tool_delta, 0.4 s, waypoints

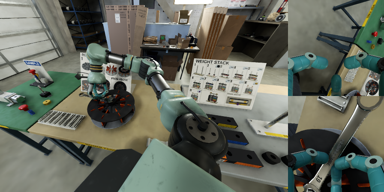R -269 373 422, -11 93 -36, 24 38 89, 8, tips 0 -22 135, 5 3 132, -6 4 132. L -575 249 -58, -32 82 48, -72 -54 43, 30, tips 0 23 132, 20 -12 132, -20 -11 133. Base. Head -54 40. Camera 491, 0 65 76, 100 0 0

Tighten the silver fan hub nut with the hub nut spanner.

R499507497503504509492t500512492i488493491m510493491 L500500500500500500501t500501500i500500500m500500500 B500500500
